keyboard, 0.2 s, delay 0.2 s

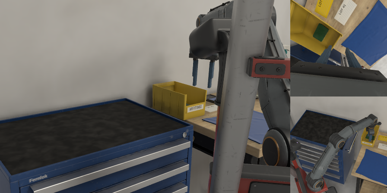R 269 343 1459, -1 100 0, 89 1 -46, 59. Camera 508, 1 27 96, 100 -2 0

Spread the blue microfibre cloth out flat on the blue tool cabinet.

> d17 f27 s12 q4 x3
